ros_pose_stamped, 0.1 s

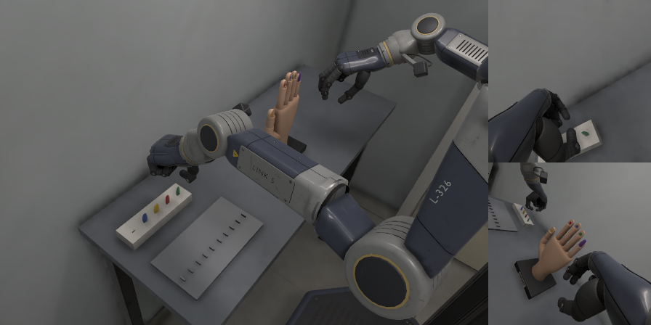R 386 -185 167, 24 14 -96, 78 56 28, 30, tips 15 24 124, 24 69 125, 6 69 125, -10 40 66, -21 39 59. L 542 205 91, 9 -5 -100, -99 -7 -8, 7, tips 18 -31 106, 18 -63 108, 6 -44 74, -10 -40 66, -21 -39 59. Base. Camera 153 576 650, 38 -61 -69, -80 -59 9
right_pose: {position: {x: 0.3864, y: -0.1852, z: 0.1673}, orientation: {x: 0.456, y: 0.879, z: 0.119, w: 0.077}}
right_gripper: {position: 0.0300}
right_thumb: {thumb_x: 0.0149, thumb_y: 0.0243, thumb_z: 0.1243}
right_index: {index_x: 0.0240, index_y: 0.0693, index_z: 0.1254}
right_middle: {middle_x: 0.0062, middle_y: 0.0693, middle_z: 0.1251}
right_ring: {ring_x: -0.0101, ring_y: 0.0405, ring_z: 0.0657}
right_little: {little_x: -0.0214, little_y: 0.0393, little_z: 0.0595}
left_pose: {position: {x: 0.5418, y: 0.2049, z: 0.0908}, orientation: {x: -0.730, y: 0.681, z: -0.048, w: 0.012}}
left_gripper: {position: 0.0070}
left_thumb: {thumb_x: 0.0175, thumb_y: -0.0312, thumb_z: 0.1061}
left_index: {index_x: 0.0177, index_y: -0.0630, index_z: 0.1076}
left_middle: {middle_x: 0.0065, middle_y: -0.0435, middle_z: 0.0738}
left_ring: {ring_x: -0.0099, ring_y: -0.0403, ring_z: 0.0661}
left_little: {little_x: -0.0211, little_y: -0.0386, little_z: 0.0594}
base: {forward: 0.0000, left: 0.0000, turn_left: 0.000}

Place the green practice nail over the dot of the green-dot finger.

right_pose: {position: {x: 0.3863, y: -0.1854, z: 0.1672}, orientation: {x: 0.456, y: 0.879, z: 0.119, w: 0.076}}
right_gripper: {position: 0.0303}
right_thumb: {thumb_x: 0.0151, thumb_y: 0.0243, thumb_z: 0.1243}
right_index: {index_x: 0.0241, index_y: 0.0691, index_z: 0.1254}
right_middle: {middle_x: 0.0064, middle_y: 0.0696, middle_z: 0.1252}
right_ring: {ring_x: -0.0101, ring_y: 0.0405, ring_z: 0.0658}
right_little: {little_x: -0.0211, little_y: 0.0394, little_z: 0.0595}
left_pose: {position: {x: 0.5423, y: 0.2062, z: 0.0769}, orientation: {x: -0.730, y: 0.681, z: -0.049, w: 0.013}}
left_thumb: {thumb_x: 0.0176, thumb_y: -0.0313, thumb_z: 0.1069}
left_index: {index_x: 0.0173, index_y: -0.0628, index_z: 0.1080}
left_middle: {middle_x: 0.0065, middle_y: -0.0435, middle_z: 0.0739}
left_ring: {ring_x: -0.0099, ring_y: -0.0404, ring_z: 0.0659}
left_little: {little_x: -0.0209, little_y: -0.0386, little_z: 0.0594}
base: {forward: -0.0001, left: 0.0001, turn_left: 0.000}
